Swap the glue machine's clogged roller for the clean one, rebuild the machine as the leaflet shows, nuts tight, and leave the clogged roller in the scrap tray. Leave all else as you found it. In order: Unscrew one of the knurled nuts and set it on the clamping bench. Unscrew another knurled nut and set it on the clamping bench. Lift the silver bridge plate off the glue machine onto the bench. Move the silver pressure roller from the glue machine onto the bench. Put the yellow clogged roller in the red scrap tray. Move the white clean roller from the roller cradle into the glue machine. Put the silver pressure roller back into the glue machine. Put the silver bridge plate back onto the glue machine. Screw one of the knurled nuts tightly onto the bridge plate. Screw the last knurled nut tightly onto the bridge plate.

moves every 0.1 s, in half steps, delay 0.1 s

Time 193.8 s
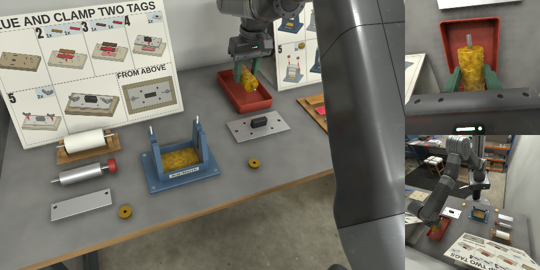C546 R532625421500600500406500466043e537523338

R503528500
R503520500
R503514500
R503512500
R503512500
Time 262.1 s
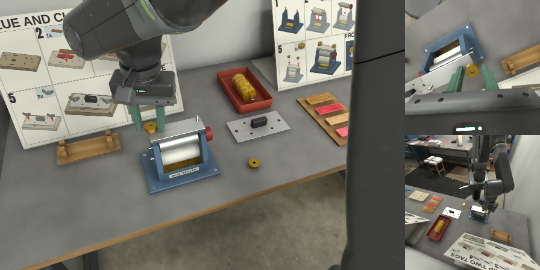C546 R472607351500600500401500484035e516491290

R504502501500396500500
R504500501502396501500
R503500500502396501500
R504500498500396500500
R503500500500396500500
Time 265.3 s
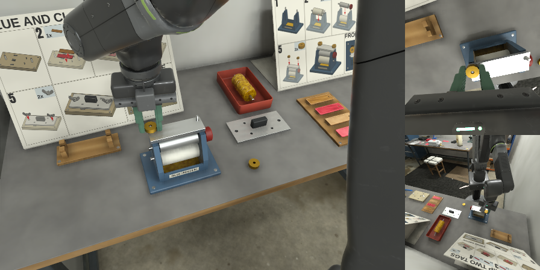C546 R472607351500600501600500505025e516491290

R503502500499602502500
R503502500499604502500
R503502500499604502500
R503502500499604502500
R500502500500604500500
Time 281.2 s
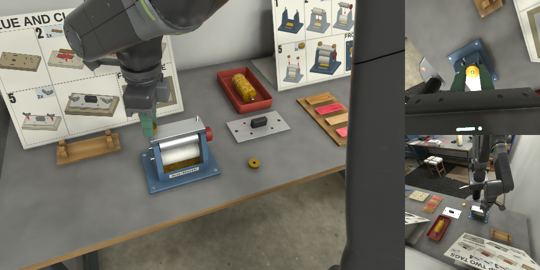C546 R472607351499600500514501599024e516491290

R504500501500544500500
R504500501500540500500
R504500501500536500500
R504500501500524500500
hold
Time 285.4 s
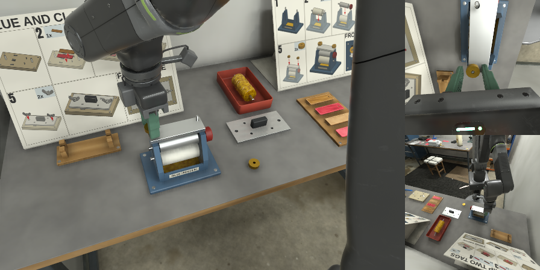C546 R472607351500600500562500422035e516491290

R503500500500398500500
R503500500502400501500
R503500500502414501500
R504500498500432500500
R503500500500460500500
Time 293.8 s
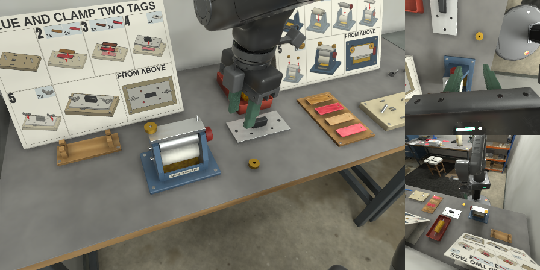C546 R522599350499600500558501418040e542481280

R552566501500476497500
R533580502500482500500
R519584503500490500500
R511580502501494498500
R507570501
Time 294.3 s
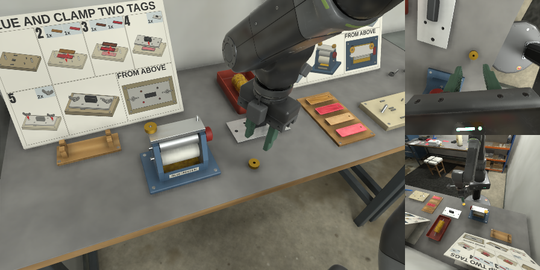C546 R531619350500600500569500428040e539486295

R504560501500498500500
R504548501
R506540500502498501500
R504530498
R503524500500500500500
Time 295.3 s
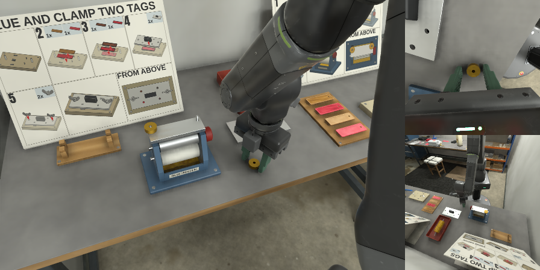C546 R531636350500600500570500429040e533495308

hold
hold
hold
R504500498500500500493
R504500498500500500460
R504502498
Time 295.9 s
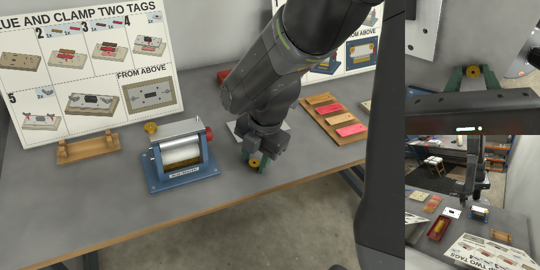C546 R531636350500600500570500429040e533495308

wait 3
R503500500
hold
hold
R503490500
R503476500502498501500
R503462500502494501500
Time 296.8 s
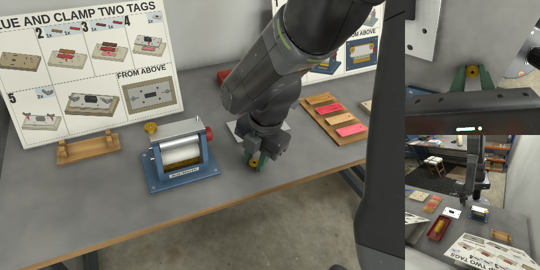C546 R531634350500600500570500429026e534493306

R504450498499488502500
R501438498500480500500
R499432502500472500500
R499432502498466499500
R499434502498464499500
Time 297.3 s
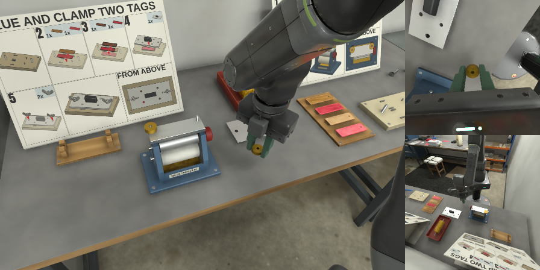C546 R531619350500600501582501443026e539485293

R496438502500464500500
R495442503499466502500
R488446505499466502500
R481452507500466500500
R471460509500464500500
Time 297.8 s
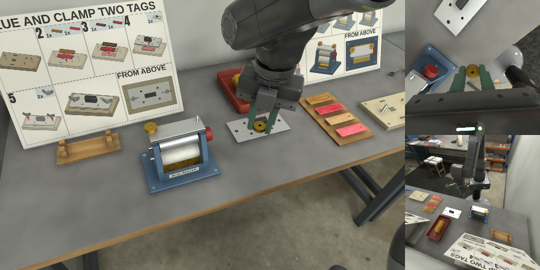C546 R528602351500600500596500473026e543481283

R461468511500464500500
R447478515500466500500
R438488520502466501500
R432494520500466503500
R430498519499468502500
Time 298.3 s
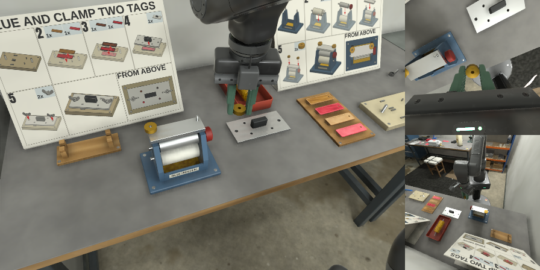C546 R514596355500600501600500506026e538482284

R436502519500470500500
R444506515500472500500
R458510511500478503500
R469516508500484503500
R485520505500490500500
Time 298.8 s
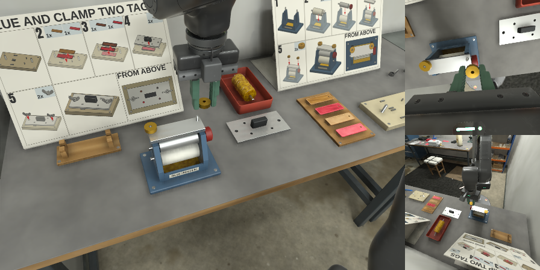C546 R498597359499600500595500530026e530486289

R496522502500494500500
R503518500502496501500
R504514501
R503508500500498500500
R503504500
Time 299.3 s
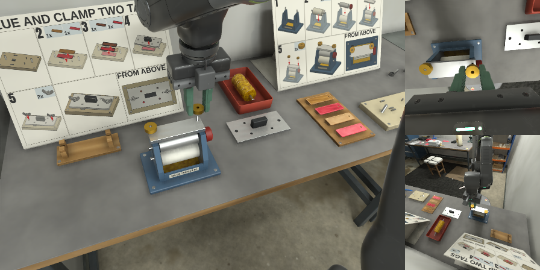C546 R497602359500600500594500535026e528487291

hold
hold
R503504500
R502506501
R502508501
R503508500
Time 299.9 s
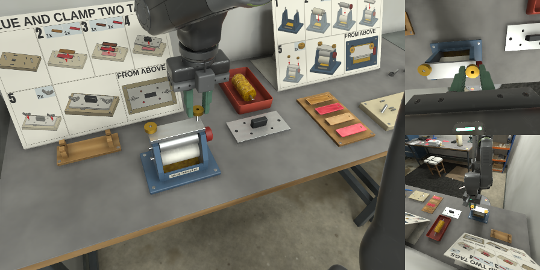C546 R497603360500600500594500535026e528488292

R504508498
R503508500
R503510500
R503510500
R503508500
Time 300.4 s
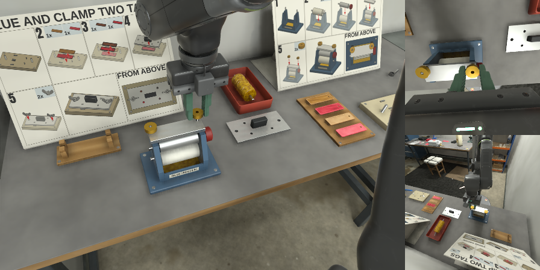C546 R497605360500600500594500535026e527488293

R503506500
R503504500
R503502500
hold
hold
R503502500499514502500
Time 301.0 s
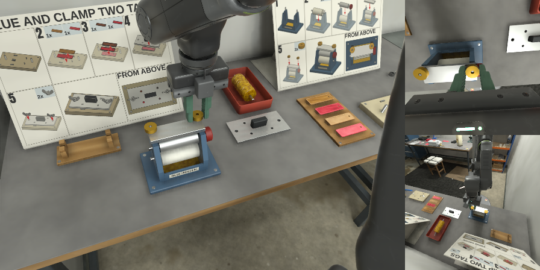C546 R497606360500600500594500535026e527489293

R503504500499530502500
R503504500500546500500
R503504500500562500500
R503504500500582500500
R503504500500598500500
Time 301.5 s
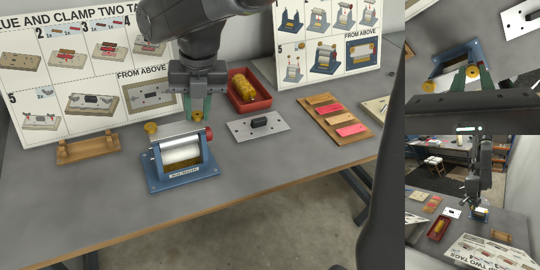C546 R497606360500600500599500486026e526489293

R503504500500606500500
R503504500500608500500
R503504500502608501500
R503504500500608500500
R503504500499608502500
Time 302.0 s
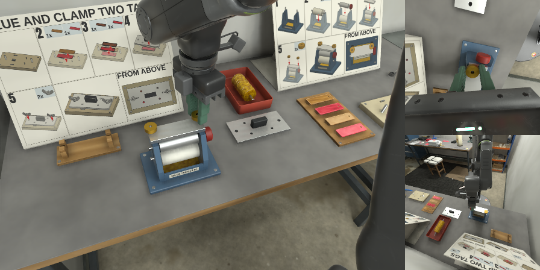C546 R497606360500600500543500410026e526489293

R503502500500608503500
R503502500500608500500
R503502500500608500500
R503502500500606500500
R502502501500606500500
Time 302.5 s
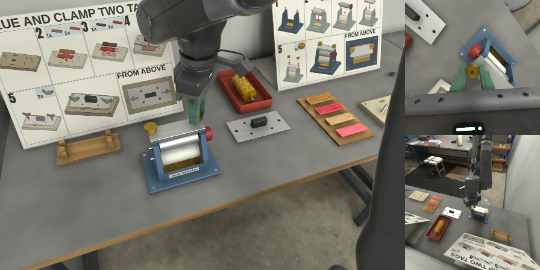C546 R497606360500600500447500415026e527489293

R502502501500608500500
R503502503499608502500
R503502503500606500500
R503502503500606500500
R504502501502606501500
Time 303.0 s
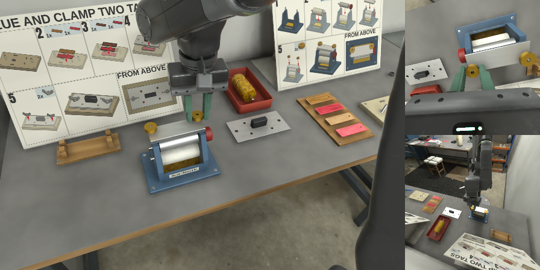C546 R497606360500600499400500499026e526489293

R504502501502608501500
R504502501500608500500
R504502501500606500500
R504502501500606500500
R504502501500608500500
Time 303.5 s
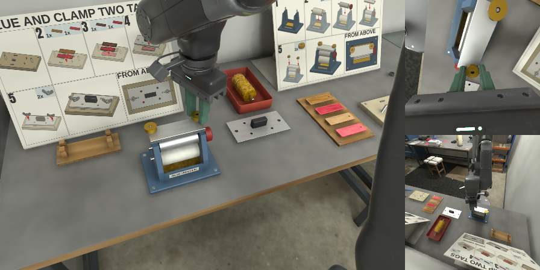C546 R497606360500600500445500584026e527489293

R504502501500608500500
R504502501500606500500
R504502501500606500500
R504502501500604500500
R504502501500590500500
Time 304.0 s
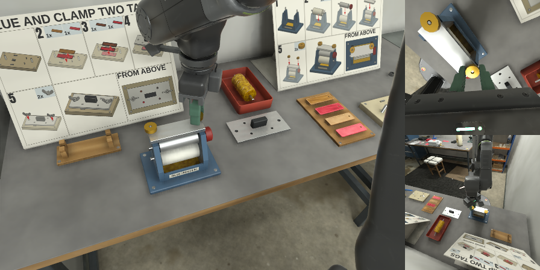C546 R497606360500600500540500592026e527489293

R504502501500570500500
R504502501500540500500
hold
hold
hold
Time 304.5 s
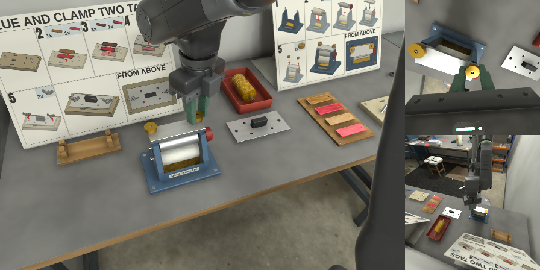C546 R497606360500600500568500573026e526489293

R504502501500500500514
R504502501500500500509
hold
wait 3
R501500498502492501500
R503498500502478501500
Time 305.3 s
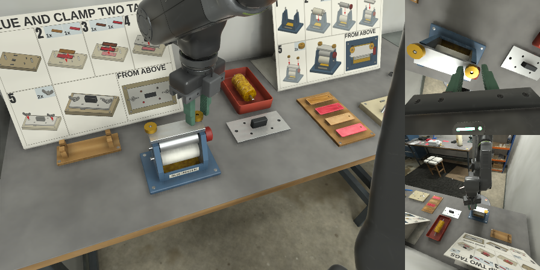C546 R497607360500600500568500574035e527489293

R504498498500462500500
R503500500500448500500
R503500500500430500500
R503500500500410500500
R503500500500398500500
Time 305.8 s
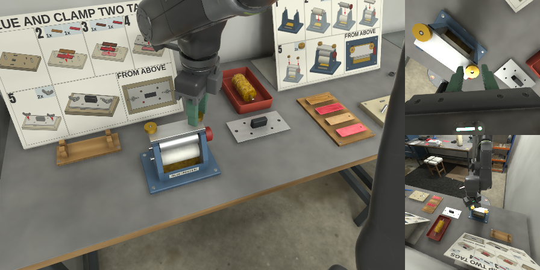C546 R497606360500600500525500597035e527489293

R503500500500394500500
R503500500500394500500
R503500500500394500500
R503502500500394500500
R503502500500396500500
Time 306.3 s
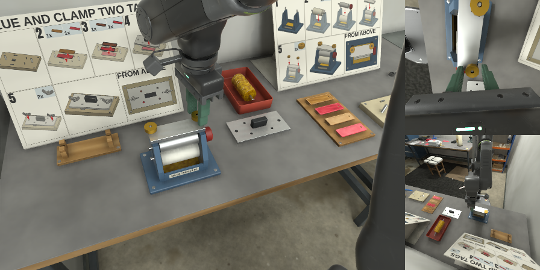C546 R497606360500600500433500574035e527489293

R503500500500396500500
R503500500500394500500
R503500500500394500500
R503502500500394500500
R503500500500394500500
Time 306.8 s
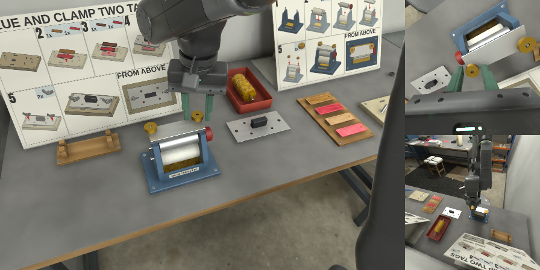C546 R497606360500600500401500485035e527489293

R504500498500394500500
R506500500500394500500
R504502501500394500500
R503500500500396500500
R503500500502396501500
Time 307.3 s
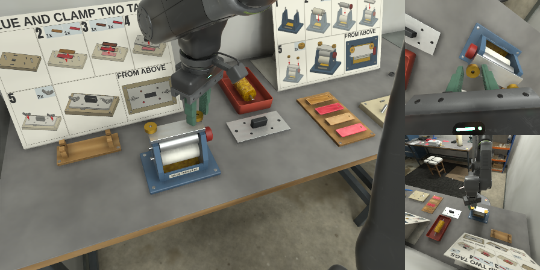C546 R497606360500600500459500409035e527489293

R503500500502394501500
R503500500500394500500
R503500500500394500500
R503502500500394500500
R503502500502394501500
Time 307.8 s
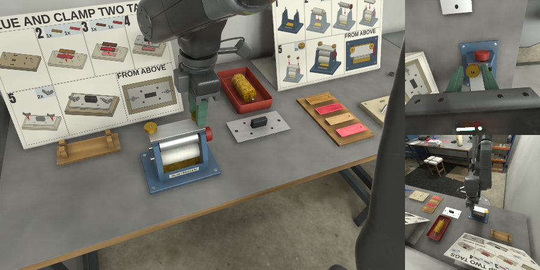C546 R497606360500600500553500415035e527489293

R503500500502394501500
R503500500500394500500
R503500500501394498500
R503500500502404501500
R504500498502420501500
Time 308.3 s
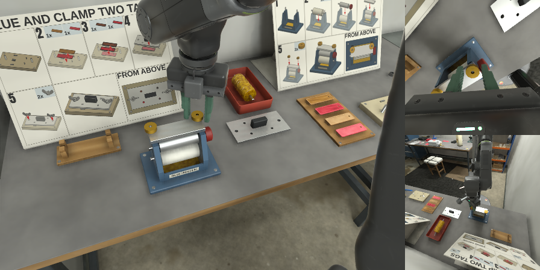C546 R497606360500600500600500498035e527489293

R504500498500446500500
R503500500500476500500
hold
hold
R503502500500500500465
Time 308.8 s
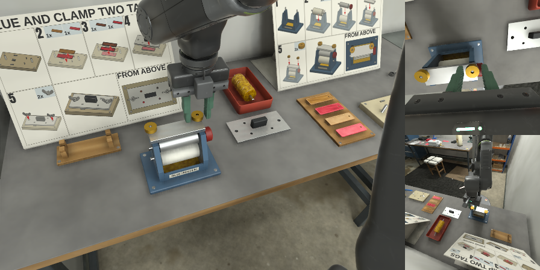C546 R497606360499600500595500530035e527489293

hold
R503500500
hold
hold
hold
hold
